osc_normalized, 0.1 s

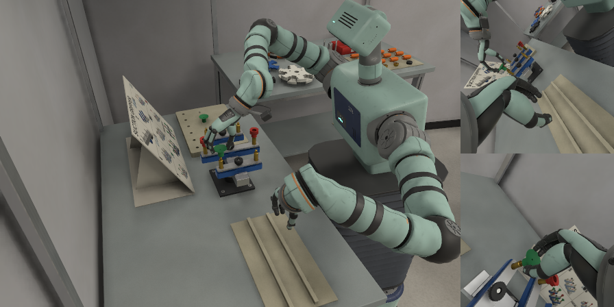R 550 98 182, 9 -3 -100, 98 20 8, 33, tips 13 18 105, 17 65 105, 2 63 106. L 442 356 139, 1 0 -100, -13 99 0, 36, tips 13 -15 104, 18 -64 105, 3 -63 105. Base. Camera 656 911 750, -13 -80 -58, -98 18 -3

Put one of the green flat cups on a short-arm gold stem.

[0.001, 0.001, -0.007, -0.004, -0.011, 0.001, 0.55, 0.000, 0.000, 0.000, 0.000, 0.000, 0.000, 0.000, 0.000, 0.000, 0.000, 0.000, 0.000, 0.000, 0.000, 0.000, 0.11, 0.000, 0.000, 0.000, 0.000, 0.000, 0.000, 0.000, 0.000, 0.000, 0.000, 0.000, 0.000]
